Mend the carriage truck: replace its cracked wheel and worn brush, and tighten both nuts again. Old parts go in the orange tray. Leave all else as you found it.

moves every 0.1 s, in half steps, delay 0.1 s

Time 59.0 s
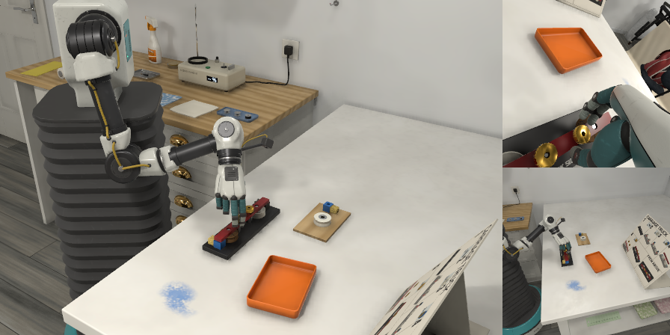C528 R492694543500600500510500400039t515520625i524574625m506574625r490540566l479539560e413672576

Rt500506500i500496501m500495500
hold
Rt500505500i500495500m500494500
Rt500505500i500493500m500495500
Rt500505500i500493500m500495500
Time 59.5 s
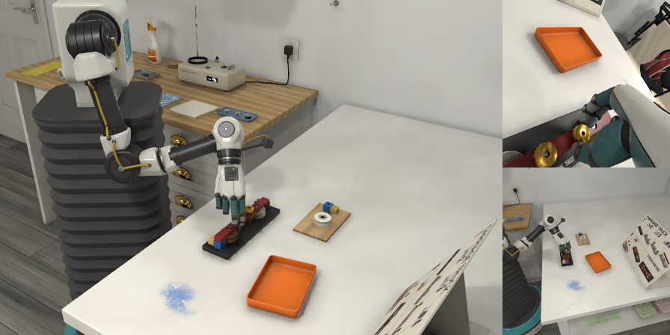C528 R492694543500600500510500400027t515526625i524569626m506568626r490540566l479539560e414672576

Rt500500499i500494500m500494500
Ri500493500m500494500
Rt500502499i500497499m500499499
Rt501511498i499495498m500497498r500500499l500500499
Rt502520495i498493497m500494497r500500497l501500497
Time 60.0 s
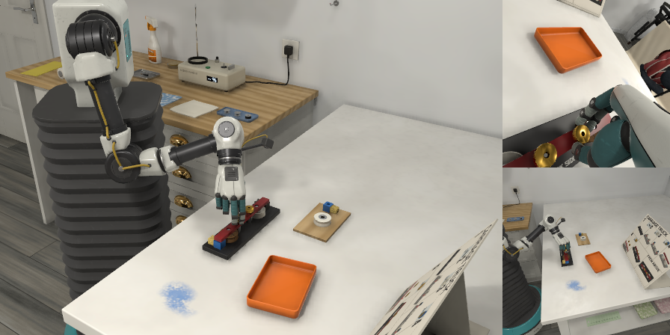C528 R492694543500600500510500400021t515526624i524562626m506562625r490540566l479539560e414672576

R500496503500498500500t503524493i498490496m500491496
R500496503500484500500i498489496r500500497l501501497
R500496500499470499500i498488496r500500497
R499496501499460499500l500500498
R500496503500456500500t502522493r500500497l500500498
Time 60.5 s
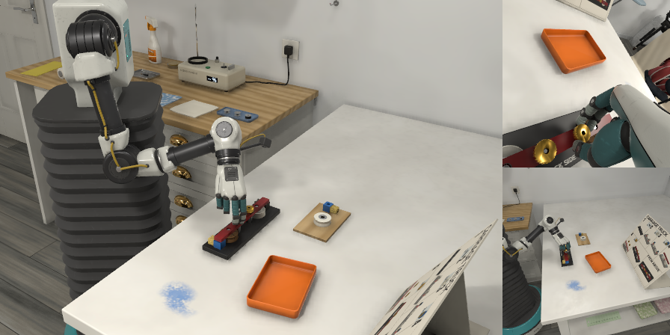C528 R491694543500600500522500403018t516529624i524562625m506561625r490540561l479540555e409672574

R500496503500456500500
R501496501500456500500t500521493r500501497l500501498
R501498501501458499500
R500498503501458499500
R500498503500458500500r500501498l500501499
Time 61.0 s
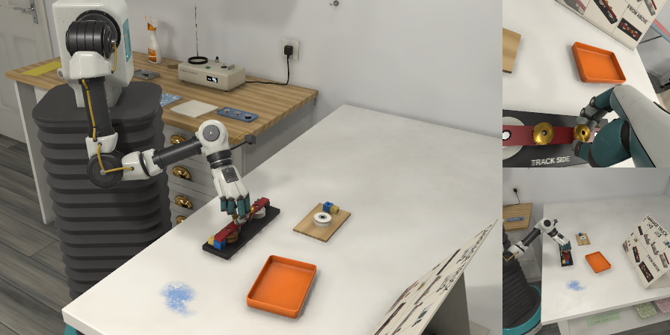C528 R492694543500600500555500417018t516529624i524562625m506561625r490541558l479541552e401671565

R501498501500456500500
R501498501500456500500
R500498503500458500500r500502499l500501499
R500498503500458500500
R500498503500458500500
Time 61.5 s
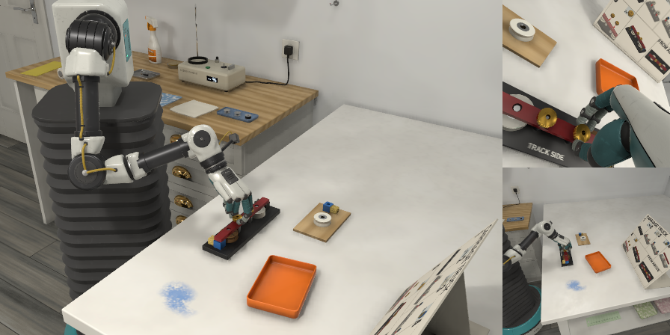C528 R492694543500600500581500442018t516529624i524562625m506562625r490543556l478542551e393666552

R500498503501456499500
R500498503501458499500
R500496503500458500500
R500496503500458500500
R500496503500458500500
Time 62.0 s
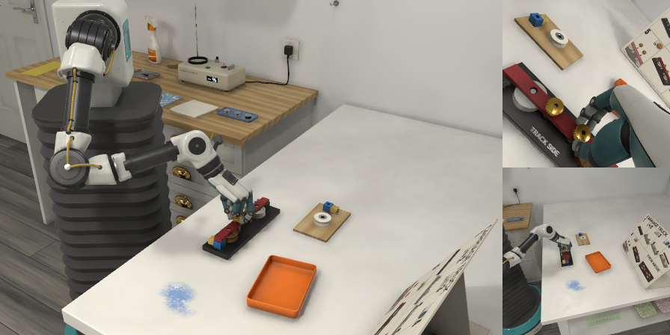C528 R492694543500600500597500474018t516529624i524562626m506562625r490543556l478542551e389655536

R499496501500458500500
R501496501500456500500
R501496501500456500500
R501496501500458500500
R501496501500458500500
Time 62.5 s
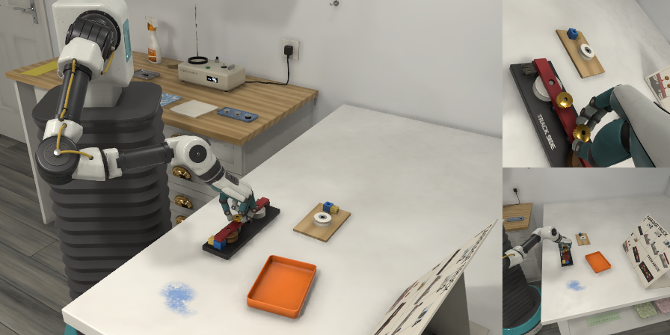C528 R492694543500600500600500510017t516530624i524562626m506562625r490543556l478542551e389640523

R501498501500458500500
R500498500500456500500
R500498500500458500500
R500498503500458500500
R500498503500458500500t499520493
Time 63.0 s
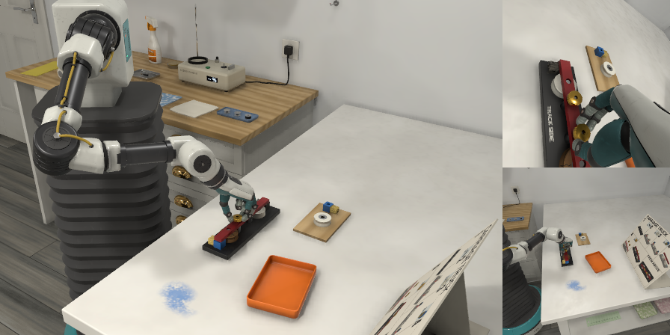C528 R492694543500600500590500544017t516530624i524562626m506562625r490543556l478542551e394630516

R499496501500456500500
R499498501501456501500
R501498501500456500500
R501498501500458500500
R500498500500458500500
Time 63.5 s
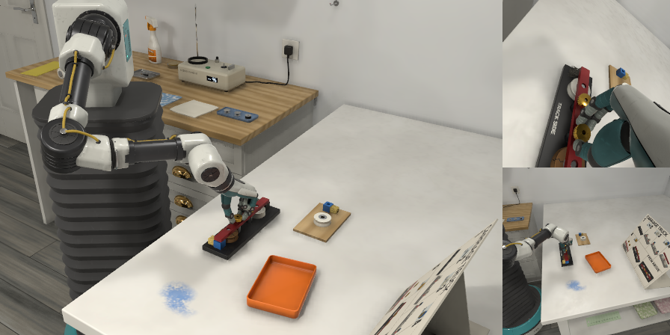C528 R492694543500600500569500573017t515530624i524562626m506562625r490543556l478542551e399631517

R500498500499458501500
R500496500499458501500
R500496500499458501500
R500494500500458500500
R499494501500458500500
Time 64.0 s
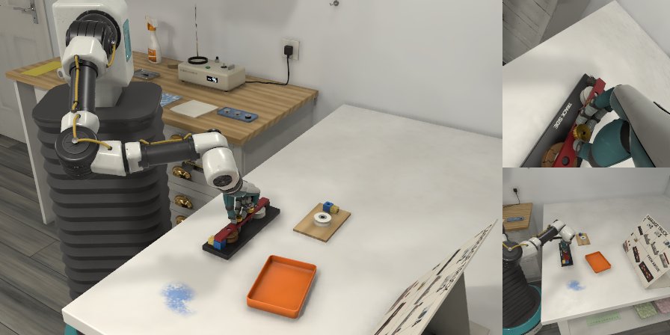C528 R492694543500600500540500592017t515530624i524562626m506563625r490543556l478542551e406639522

R499494501500458500500
R499492501499458501500
R499492501499458501500
R499492501499458501500t502519494m499490496
R499490501500460500500
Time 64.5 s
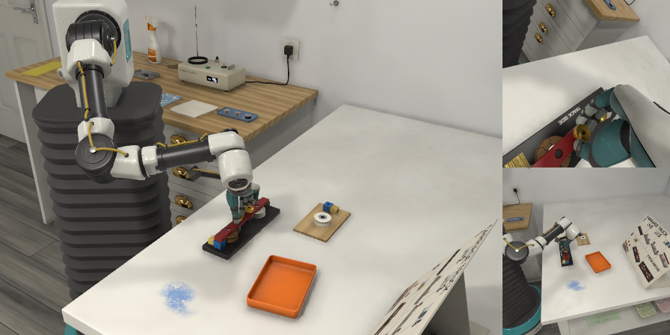C528 R492694543500600500505500600017t514530624i524562626m506563625r490543556l478542551e416645529

R499490501500474500500
hold
R499492501
hold
hold
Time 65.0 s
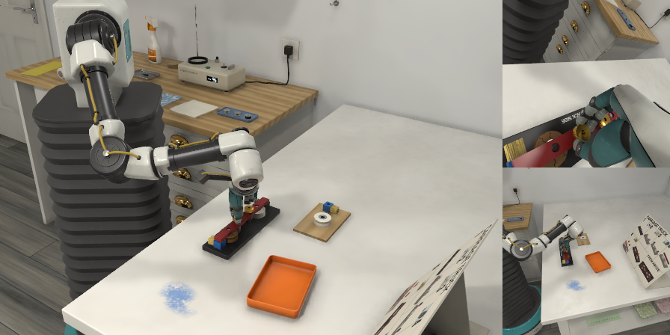C528 R492694543500600501490499600017t515530624i524562626m505563625r490543556l478542551e420647532

Rt501510497i499494498m500495498
Rt500501500i500500501m500499500
Rt500498500i500502500m500502500
Rt500496500i500504500m500504500
Rt500490500i500511499m500510499r500499502l500499501
Ri499510499r500496504l501498505
Rt500495500i499506499r500499505l500499503
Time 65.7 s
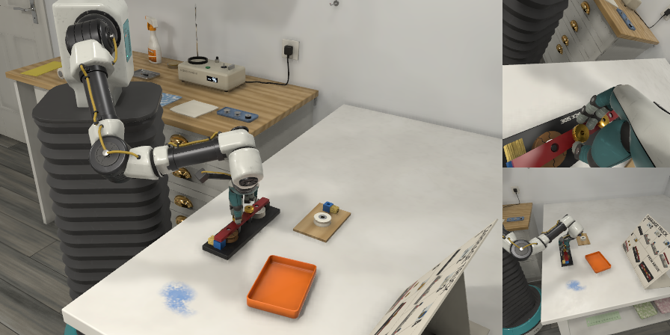C528 R492693543500600500490500600033t515523624i525571626m506571625r490542557l478542551e420646532

Ri499501500m501501500r500499503l501498505
R499500501i500499500r500501504l500500503
R500504503l500500503
R500504503499514499500r500501503l500500502
R500502503499540499500r500500502
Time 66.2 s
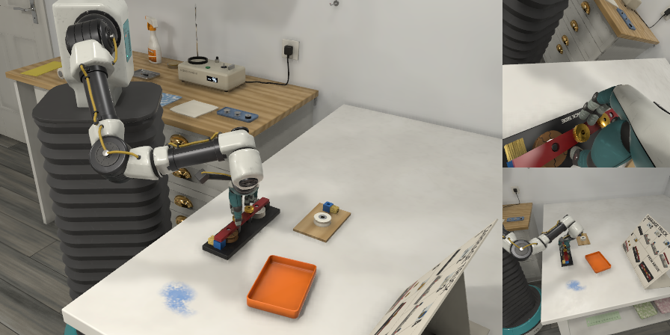C528 R492694543500600500491500600039t515520624i524574625m506573625r490541563l478540558e419647532

R497498500500564500500
R497496500500574500500r500499501l500499501
R499496501500576500500r500499501
R499498504500576500500
R499498504500576500500l501500500
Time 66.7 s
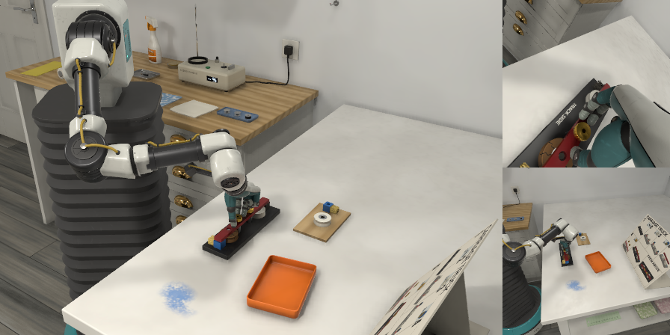C528 R492694543499600500542501591039t515520624i524574625m507573625r490540565l478539559e404637520

R500498503499574499500
R500498503500574497500
R501498504501574499500
R500496506501574499500
R500496506501574499500
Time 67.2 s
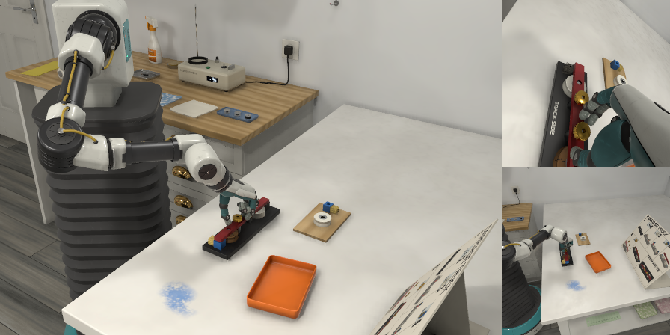C528 R492694543499600500587501549039t515520624i524574625m507573625r490540566l479539559e393631517

R501498504499574499500
R500500503500576500500
R503498503500576500500
R501498501499574501500
R503498503499576501500
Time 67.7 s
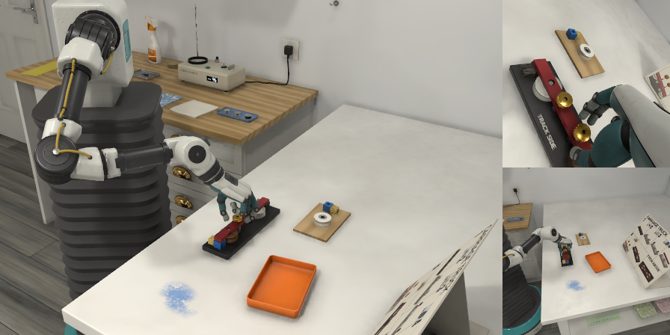C528 R492694543500600501599500490039t515520624i524574625m507573625r490540566l479539559e388651532

R500500503499576501500
R500500503499576501500
R499500501499574501500
R500498503499574501500
R500500503500574503500
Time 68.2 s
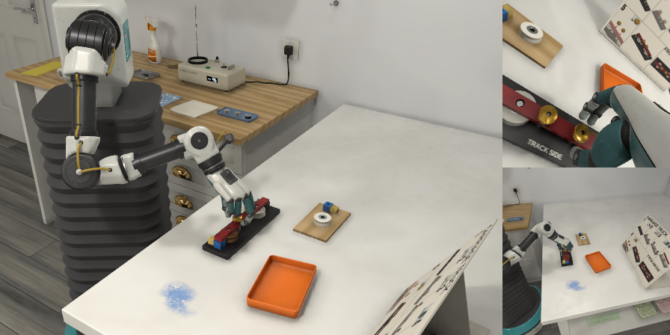C528 R491694543501600501575499434039t515520624i524574625m507573625r490540566l479539559e396669559

R501498504500576503500
R501498504500574503500
R501498504500576503500
R500500503500574503500
R500498503499560501500
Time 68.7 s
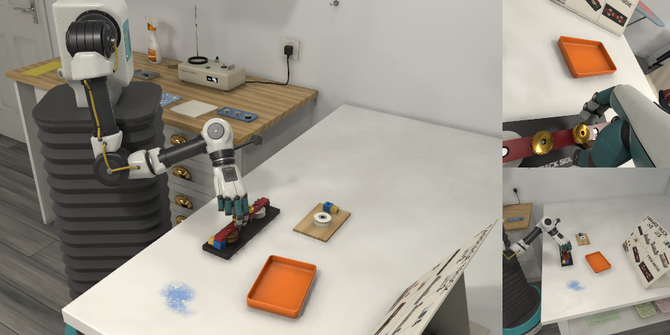C528 R491694543501600501522500402039t515520624i524574625m507573625r490540566l479539559e412672575

R500498503499534501500
hold
hold
hold
Rt500505500i500496500m500496500
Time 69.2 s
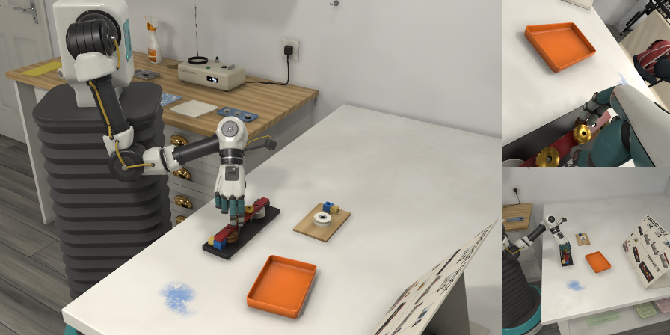C528 R492694543500600500501500400039t515520624i524574625m507573625r490540566l479539559e416671577

hold
Ri500496500m500495500
Rt500504500i500496500m500495500
Ri500496500m500496500
Rt500504500i500496500m500495500
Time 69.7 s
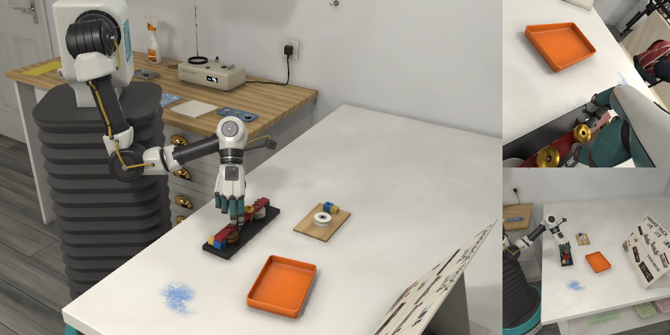C528 R492694543500600500501500400026t515526624i524568625m506566625r490540566l479539559e416671577

Rt500504500i500496500m500495500
Rt500499500i500496500m500495500
Ri500495500m499500500
Rt500504499i500499500m500498499
Rt501514497i499496498m500495497r500500498l500500499
Rt502518496i498494498m500492497r500500497l500500497
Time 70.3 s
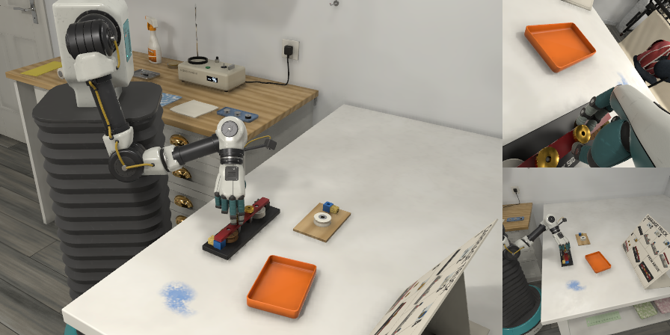C528 R492694543500600500501500400021t515527624i524563626m506562625r490540566l479539559e416671577

R499496501500496500500t502516496i499493498
R500498500500484500500i499493498r500500497l501500497
R500498500500470500500r500500497
R501498501500460500500l501501498
R501496501500456500500t501517495i499493498m500492497r499500497l500500498
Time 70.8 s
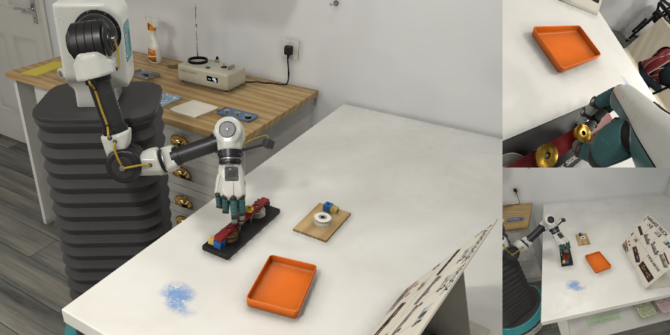C528 R492694543500600500514500401018t516529624i524562625m506561625r491540561l480539555e412672575

R501496501500456500500t500515496i499494498m500494498l500500498
R501498501500456500500t500516495i499493498m500493497r500501497l500500498
R500498503499458499500l500501498
R500498503500458497500t500518494i499492497m499492496
R500498503501458499500t500519494i498492497r499501499l500501499
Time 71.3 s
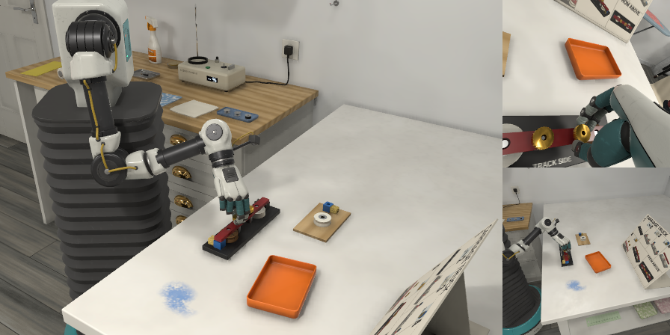C528 R491694543500600500548500412018t516529624i524562625m507561625r490541557l479540552e403672568

R499496501500456500500t499515496i498493498m499493497l500501499
R500496503500456500500t499514496i499494498m500494498r500501499
R500496503500458500500t499515496i499493498r500502499l500501500
R501498501500458500500t499517495i499492498m500492497
R500498500500458500500t499514496i499493498m500493497
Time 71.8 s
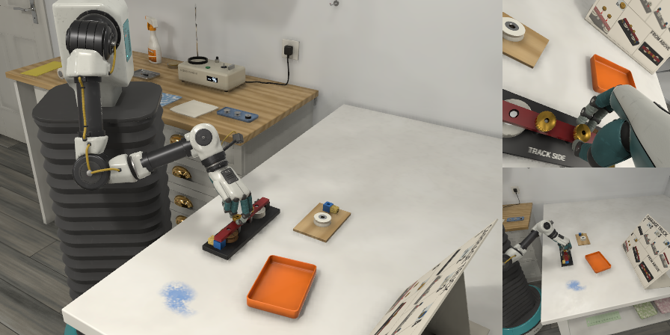C528 R492694543500600500576500435018t516529624i524562625m506561625r490543556l478542551e395667556

R500498500500456500500t499515496
R500498500500458500500t499517495i499492498m500492497
R499498501500458500500t499520494i498491497m500491496
R499498501500458500500t500521493
R500498500500456500500
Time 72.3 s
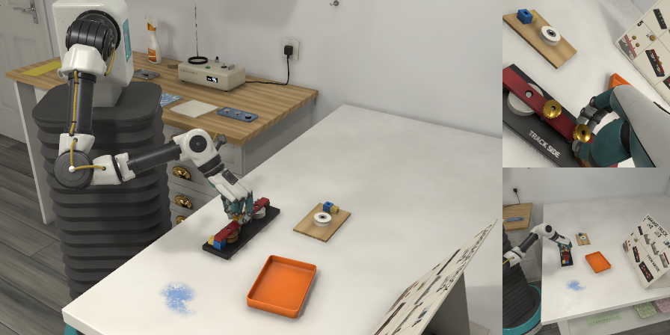C528 R492694543500600500594500466017t515529624i524562625m506561625r490543556l478542551e389658540

R500498500500458500500
R500496500500458500500
R501496501500458500500
R501498501501458501500t499519494i498490497m500490496
R501498501501458501500
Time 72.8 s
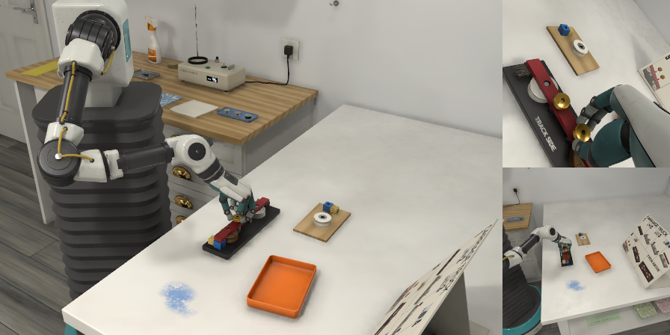C528 R492694543500600500600500501017t516530624i524563625m506562625r490543556l478542551e388644525

R500496500500458500500t498516495i499491497m500491496
R500496500500456500500t499518494i499490497
R501498501500456500500t499519494m499490496
R501498501500458500500
R501496501500458500500
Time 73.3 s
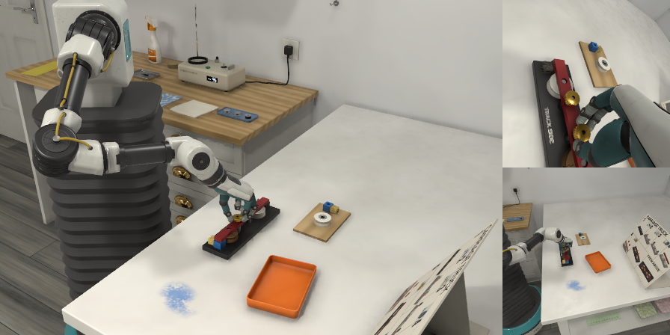C528 R492694543500600500593500536017t515530624i524562625m506562625r490543556l478542551e392632517

R500496500500456500500t499517495i498493498m500491497
R501496501500456500500t500518494i498491497m500490496
R501498501500458500500t500519493
R501498501500458500500
R500496500500456500500m500490495
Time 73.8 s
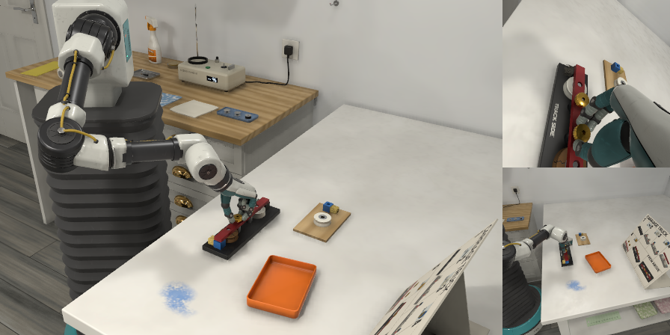C528 R492694543500600500575500566017t515530624i524562625m505561625r490543556l478542551e398630516

R500496500500456500500
R501496501499456501500
R501496501499458501500
R500496500499458501500
R499494501500458500500
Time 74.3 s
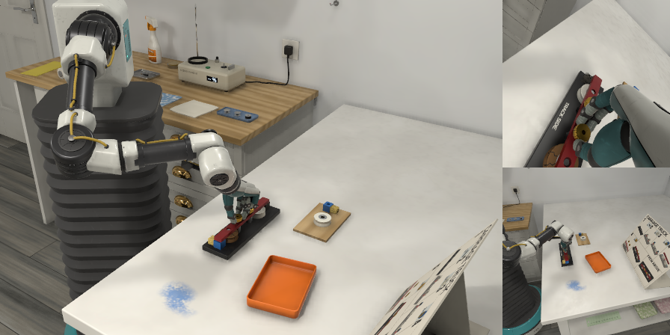C528 R492694543500600500547500588017t515530624i524562625m506562625r490543556l478542551e404637521

R500494503500458500500
R500492503500458500500t499515495i498491497m500491496
R499492501499458501500t499513497i498492498m500492497
R499492501499458501500t499516495i498491497m500491496
R499492501499458501500t500518495i498490497m500490496
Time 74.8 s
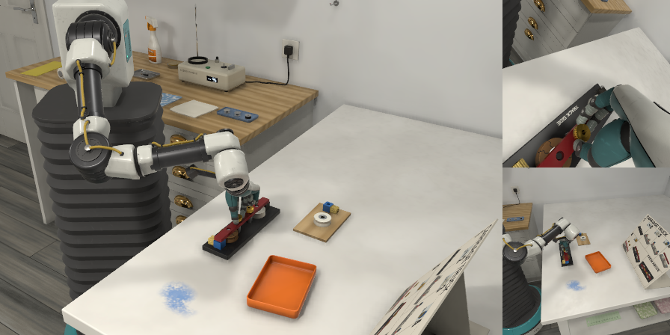C528 R492694543500600500514500599018t514530624i524563626m506562625r490543556l478542551e413644527

R500490503500458500500t500519494i498489496m500489495
R500490503500462500500
R500490503500474500500
hold
hold
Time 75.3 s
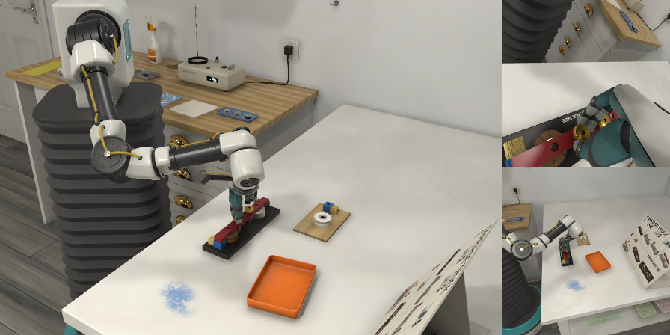C528 R492694543500600501485500599017t514530624i524563625m506562625r490543556l478542551e421647533

hold
Rt500510498i499495499m500494498
Rt501500500i500500501m500499500
Rt500498500i500502500m500502500
Rt500496499i500504499m500504499
Rt500491499i500510499m500511499r500499502l500499501
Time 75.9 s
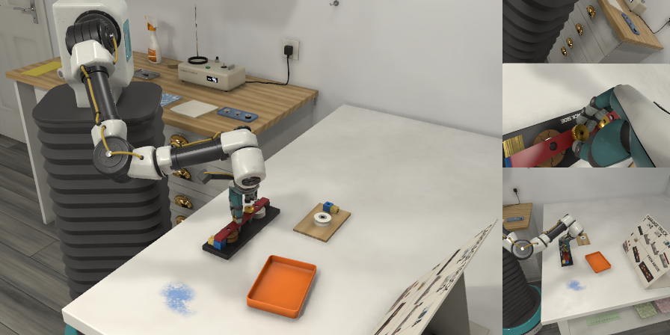C528 R492693543500600500485500599022t515527624i524565626m506564626r490543556l478542551e421647533

Rt500491500m500510500r500496504l500500503
Rt500495500i500505500r500499505l500499504
Rr500499503l501497504
R499500501r500500502l501498505
R499506501r500500502
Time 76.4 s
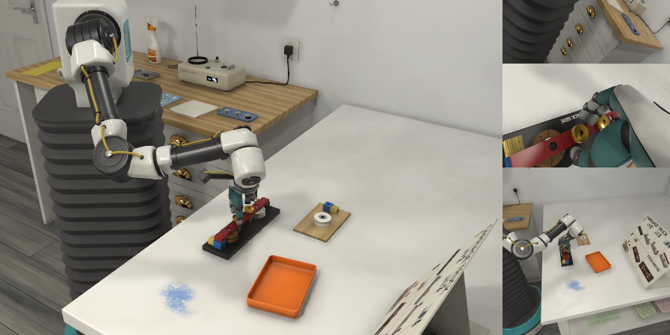C528 R492693543500600500485500599039t515520624i524574625m506574625r490541561l478539556e421647533

R499506501499514501500r500500502
R500504503499542501500r500500502l500500501
R499498501500564500500r500500502
R499496501501574499500r500500502
R497494500500576497500r500500502
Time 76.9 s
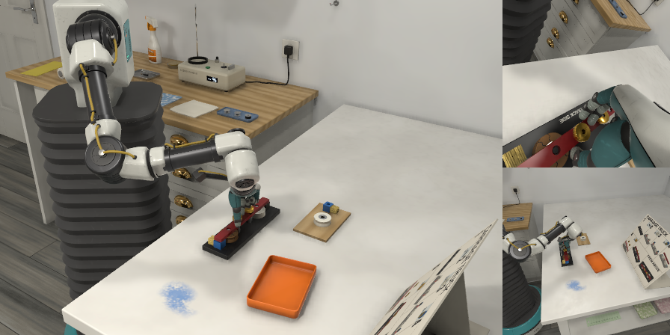C528 R492694543499600500514500599040t515519624i524574625m506574625r490541564l478539559e412643526

R499496501499578499500
R497496503500576500500
R499498504500576500500
R499498504500576500500
R500498506500576497500
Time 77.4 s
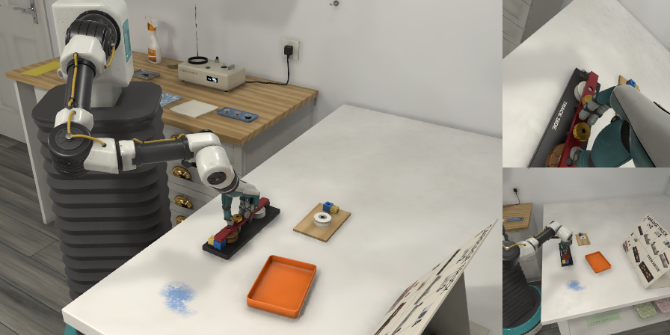C528 R491694543499600500570501572040t515519624i524574625m506574625r490541566l478539559e398630516

R501496504500576497500
R501496504501576499500
R500498503500576500500
R500500503500576500500
R500500503499578499500
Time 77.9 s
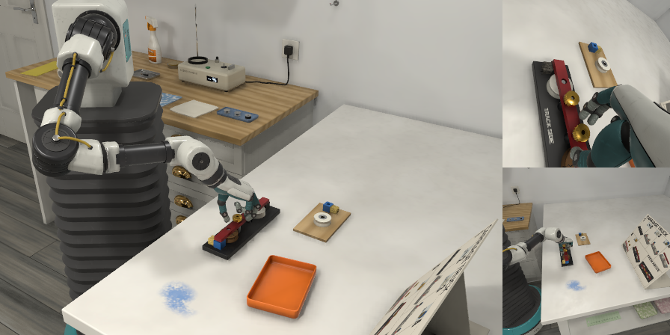C528 R491694543500600500598500517040t515519624i524574625m506574625r490541566l478539559e389640523

R501498501500578500500
R501498501499578501500
R501498501499576501500
R500500503499576501500
R500500503499576501500
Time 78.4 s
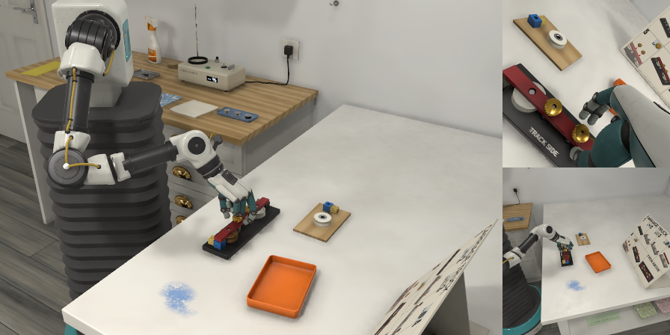C528 R492694543501600501589499455040t515519624i524574625m506574625r490541566l478539559e391663548

R500500503500576503500
R501500504500576503500
R501498504500576503500
R501498504500576503500
R500498503500576503500
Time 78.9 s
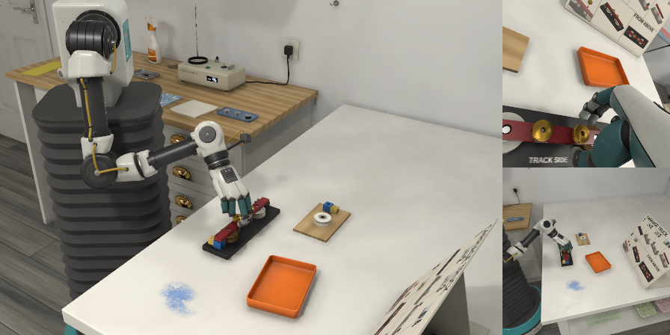C528 R492694543501600500546500411040t515519624i524574625m506574625r490541566l478539559e405672570

R499500504500576503500
R500498506500560503500
R501498504499534501500
hold
hold
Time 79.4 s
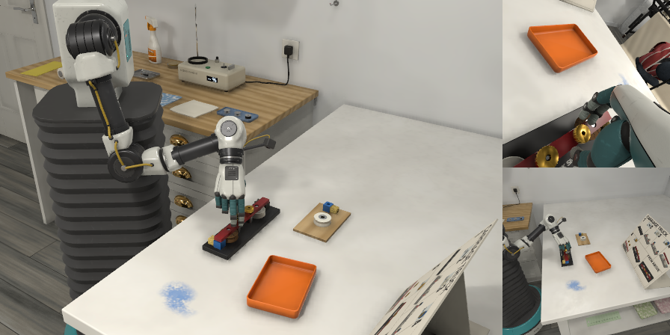C528 R492694543500600500501500400040t515519624i524574625m506574625r490541566l478539559e416671577

hold
Rt500504501i500495500m500495500
hold
Rt500504500i500495500m500495500
Rt500505500i500495500m500495500
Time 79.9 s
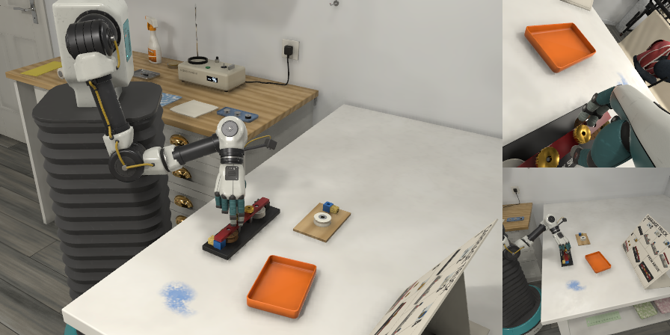C528 R492694543500600500501500400032t515523625i524569625m506570625r490541566l478539559e416671577

Rt500505500i500495500m500495500
Rt500504500i500495500m500495500
Ri500495500m500495500
Rt500500499i500495500m500495500
R499498501500496500500t501504499i500498499m500498499
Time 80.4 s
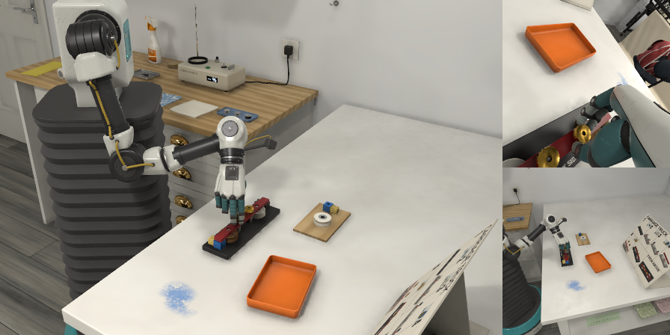C528 R492694543500600500501500400021t515527625i524563626m506563626r490541566l478539559e416671577

R499498501500484500500t501513497i499496498m500496497r500500498l501500499
R499498504500470500500t502521494i498492497m500493496r500500497l501500497
R500496503500460500500t502523493i498491497m500491496r500500497
R499496501500456500500i498490497r500500497l501500497
R499496501500456500500t501520494r500500497
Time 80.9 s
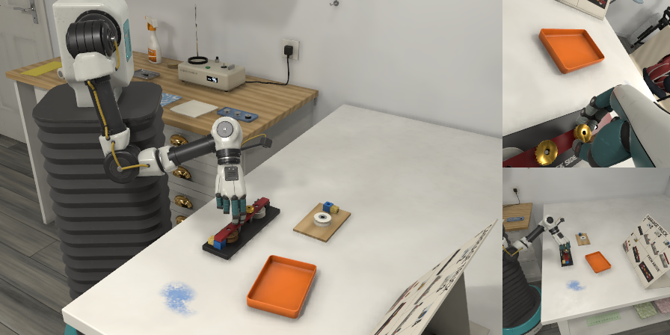C528 R492694543500600500521500402018t516529624i524562625m506562625r490540563l479539556e410672574

R499496501500456500500r500500497l500501498
R499496501500458500500r500500497l500500498
R499496501500458500500
R499498501500458500500t500520493r500501497l500501498
R500498500500456500500
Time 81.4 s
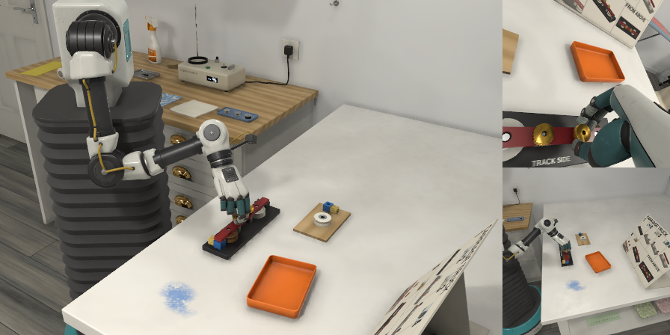C528 R492694543500600500554500416018t516530624i523562625m506562625r490540559l479539553e401671566

R500498500501456499500
R500496500501456499500
R500498503500458500500t499520494r499501499l500501499
R500498503500458500500
R501498501500458500500
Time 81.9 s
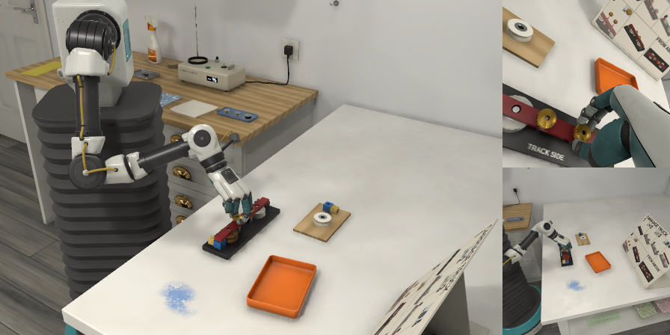C528 R492694543500600500580500440018t515529624i523562625m506562625r490542556l478541551e394666553

R500496500500458500500
R499496501500458500500
R499496501500458500500
R500498500500458500500
R500498500500458500500
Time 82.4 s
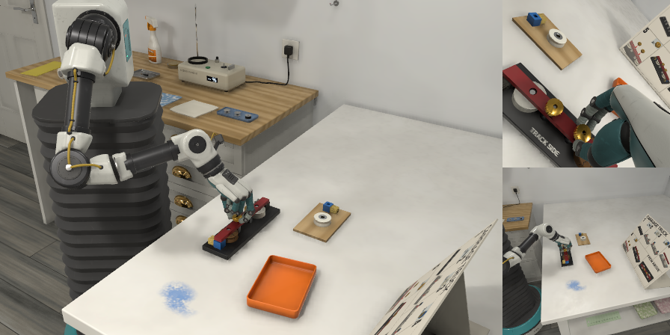C528 R492694543500600500596500472018t515530624i523562625m506562625r490542556l478542551e389655537

R500498500500456500500
R500498500500456500500
R500498500500458500500
R500498500501458501500
R501498501501458501500
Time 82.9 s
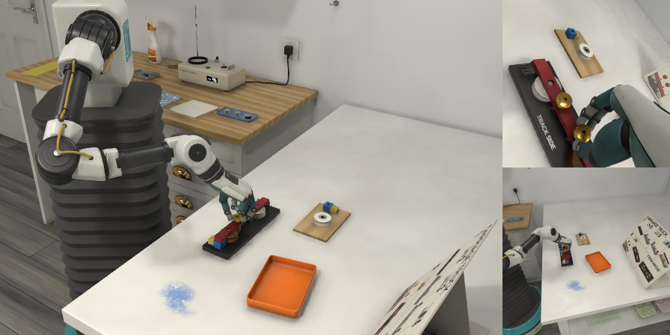C528 R491694543500600499600500508018t515530624i523562625m506562625r490542556l478542551e389641523

R501498501500458500500
R500498500500458500500
R500498500500458500500
R501496499500458500500
R501496499500458500500
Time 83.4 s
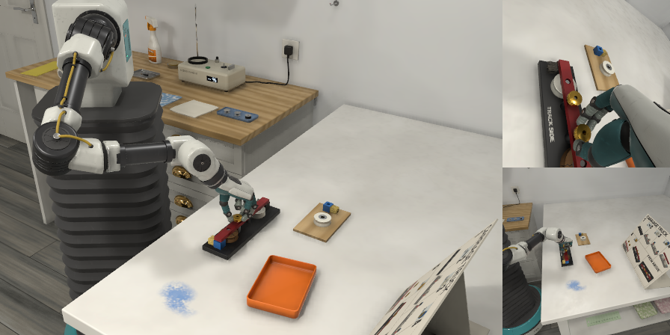C528 R491694543500600500591500542018t514530624i523562625m506562625r490542556l478542551e393630516

R500496500500456500500
R501496501500456500500
R500496500500458500500
R500498500501458501500
R501498501501458501500
